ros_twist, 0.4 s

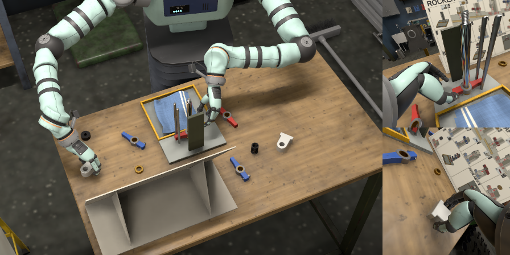R 600 -394 18, 0 0 -100, 72 69 0, 43, tips 13 12 105, 18 67 106, 3 67 105. L 512 -24 75, 18 -51 -84, -95 -32 -1, 20, tips 13 -17 104, 12 -62 105, 5 -37 61. Base. Camera 1665 -211 1549, -60 8 -79, 14 99 -1

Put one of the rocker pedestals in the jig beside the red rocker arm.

right_twist: {linear: {x: 0.000, y: 0.000, z: -0.003}, angular: {x: 0.00, y: 0.00, z: 0.00}}
right_gripper: {position: 0.043}
right_thumb: {thumb_x: 0.000, thumb_y: 0.000, thumb_z: 0.000}
right_index: {index_x: 0.000, index_y: 0.000, index_z: 0.000}
right_middle: {middle_x: 0.000, middle_y: 0.000, middle_z: 0.000}
left_twist: {linear: {x: -0.001, y: 0.003, z: 0.001}, angular: {x: 0.00, y: 0.00, z: 0.00}}
left_gripper: {position: 0.020}
left_thumb: {thumb_x: 0.000, thumb_y: 0.000, thumb_z: 0.000}
left_index: {index_x: 0.000, index_y: 0.000, index_z: 0.000}
left_middle: {middle_x: 0.000, middle_y: 0.000, middle_z: 0.000}
cmd_vel: {linear: {x: 0.000, y: 0.000}, angular: {z: 0.000}}
